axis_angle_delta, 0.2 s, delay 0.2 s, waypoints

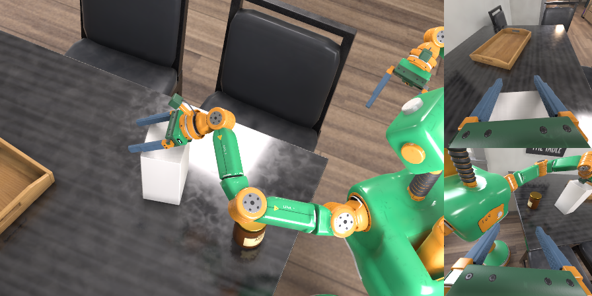R 279 -50 242, -43 73 -53, 85 52 3, 80. L 437 548 198, 44 75 -50, 87 -50 0, 70. Camera -397 743 1349, 52 -27 -81, -36 -93 7

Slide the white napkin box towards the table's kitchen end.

right position: 0.0 -0.1 0.0; rotation: 0.54 -0.74 -0.40 0.1
left position: -3.6 -2.6 0.0; rotation: 0.00 0.02 1.00 12.4
